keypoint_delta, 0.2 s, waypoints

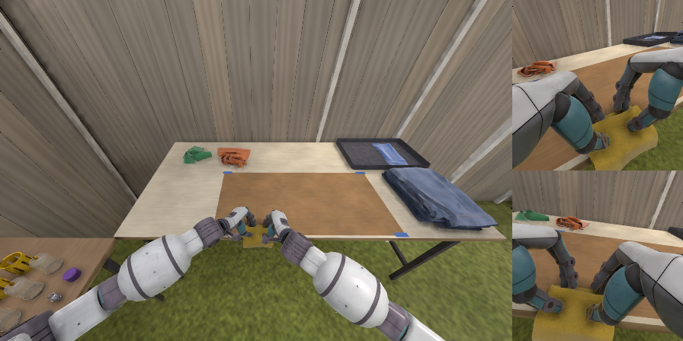R 48 723 416, -40 88 25, 20 -18 96, 29, tips 21 20 153, 30 69 155, 6 69 155. L -21 723 418, 47 88 7, -20 18 -96, 27, tips 22 -21 153, 30 -68 155, 6 -69 154. Base. Head 0 42. Camera 1550, 0 67 74, 100 0 0

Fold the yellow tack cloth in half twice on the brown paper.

R499506494501501507503493517t495492500i500499500m500500500 L500504493499503504502495517t496507500i500500500m500500500 B500500500 E500500
